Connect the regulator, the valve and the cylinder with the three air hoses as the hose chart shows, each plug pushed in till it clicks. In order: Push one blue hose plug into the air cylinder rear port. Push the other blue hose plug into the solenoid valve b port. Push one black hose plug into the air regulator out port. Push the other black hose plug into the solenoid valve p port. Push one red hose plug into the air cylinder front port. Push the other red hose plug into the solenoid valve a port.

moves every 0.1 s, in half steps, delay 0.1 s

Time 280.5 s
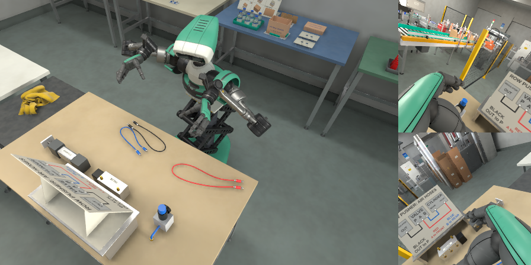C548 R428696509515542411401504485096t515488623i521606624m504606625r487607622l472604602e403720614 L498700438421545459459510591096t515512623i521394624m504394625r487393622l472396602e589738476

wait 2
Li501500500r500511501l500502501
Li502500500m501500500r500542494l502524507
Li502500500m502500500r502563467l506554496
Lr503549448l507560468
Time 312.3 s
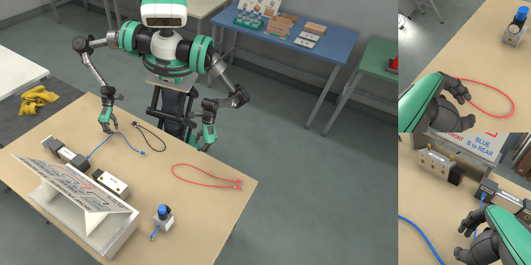C548 R392778496528595488456501410024t515527625i524567625m507567625r491540566l478539560e342705590 L513748448460590515454466582025t515473625i524434625m506433625r490460566l479461560e568734523

B504516500
B508531500
B512543500
B514550499
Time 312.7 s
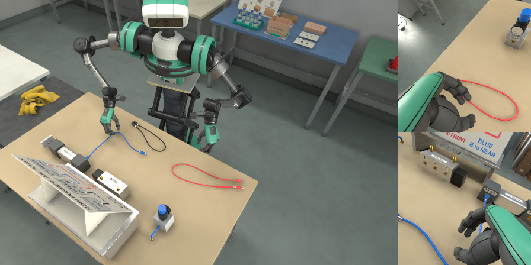C548 R400778491529595487456501410024t515527625i524567625m507567625r491540566l478539560e353705583 L519747444460591514453467582025t515473625i524434625m506433625r490460566l479461560e578734516

R507500494 B514552499
B513548500
B510538500
B506525500
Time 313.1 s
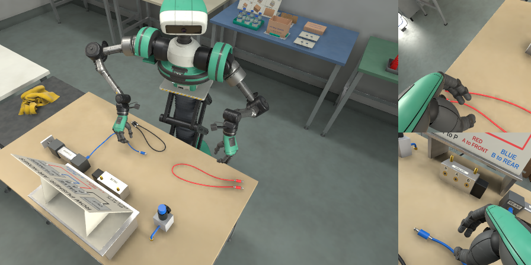C548 R420778477528595488456501410024t515527625i524567625m507567625r491540566l478539560e370705571 L540748430459590515454466582025t515473625i524434625m506433625r490460566l479461560e596734504

hold
hold
hold
hold
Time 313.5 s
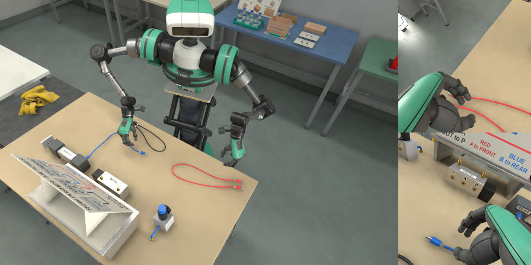C548 R423778476528595488456501410024t515527625i524567625m507567625r491540566l478539560e372705570 L543748428460590515454466582025t515473625i524434625m506433625r490460566l479461560e598734502

hold
hold
hold
hold
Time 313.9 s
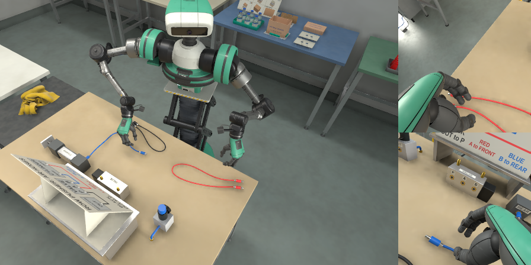C548 R423778475528595488456501410024t515527625i524567625m507567625r491540566l478539560e373705570 L543748428460590515454466582025t515473625i524434625m506433625r490460566l479461560e598734502

hold
hold
R514512493502502505500
R528526486505504509500
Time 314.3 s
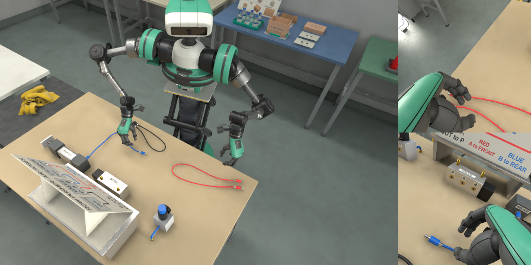C548 R423778476528595488455501410024t515527625i524567625m507567625r491540566l478539560e373706569 L543748428460590515454466582025t515473625i524434625m506433625r490460566l479461560e598734502

R537538481506504511500
R539542480505504513500
R533544484503504512500
R525542489502504510500
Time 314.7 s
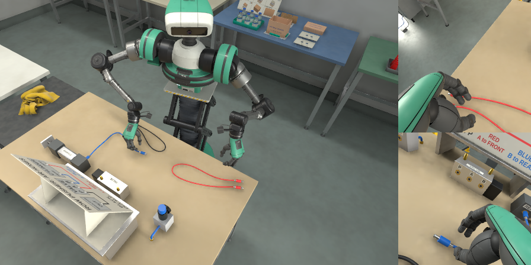C548 R431787472519598491453501412025t515527625i524567625m507567625r491540566l478539560e377717558 L543748428460590515454466582025t515473625i524434625m506433625r490460566l479461560e598734502

R513536495
R504528500
R500520500500500500500
R500514500t500505500i500497500m500498500
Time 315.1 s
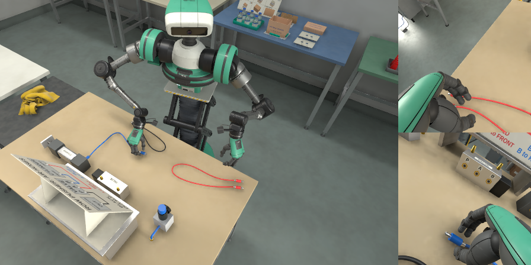C548 R433795471516598491451500413025t515527625i524567625m507567625r491540566l478539560e379721555 L543748428460590515454466582025t515473625i524434625m506433625r490460566l479461560e598734502

R500508500t500507500i500495500m500495500
Ri500495500m500496501
Rt500506500i500495500m500496501
Rt500505500i500495500m500496501
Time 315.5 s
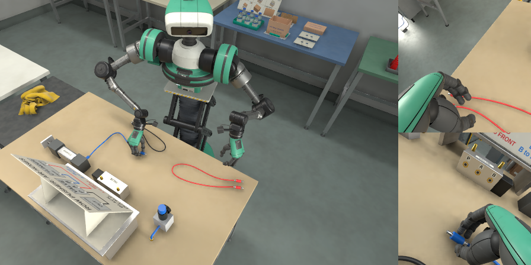C548 R433795471515598491451499413014t515533625i524562625m507562625r491540566l478539560e380721555 L543748428460590515454466582025t515473625i524434625m506433625r490460566l479461560e598734502

Rt500501500i499499500m500496501
Rm500495500
Rt501506498i499496499m500499500
Rt501516495i499492498m499497498r500501498l501501498
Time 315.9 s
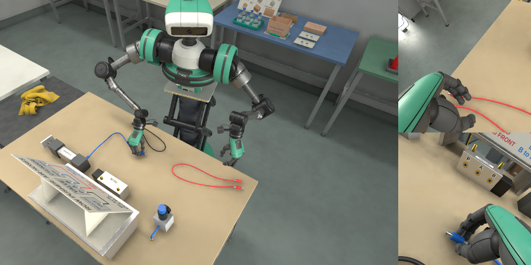C548 R433795470515598490451499413011t515533625i523561626m507558625r491540566l478539560e380721555 L543748428460590515454466582025t515473625i524434625m506433625r490460566l479461560e598734502

Rt502524491i498488496m499493496r500500497
Rt503525490i498487495m499491496l501500497
R499492502r499500497l500500497
R499476502
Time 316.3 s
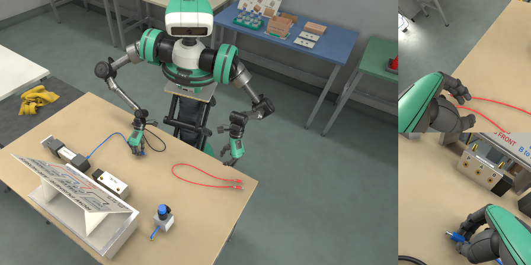C548 R433795471515598491452500413007t514537624i524560626m506559624r491540563l479539557e380721555 L543748428460590515454466582025t515473625i524434625m506433625r490460566l479461560e598734502

R498452499501506498500t503520492i498489496m500492496r500500497l501500498e491478496
R495440496503514499500t502517494i498491497m500493497r500501497l501501498
R490450489508532497500t502518494i498490497l500501498
R486468483511550494500t503520492i498489496m499492496r500501497l500500498
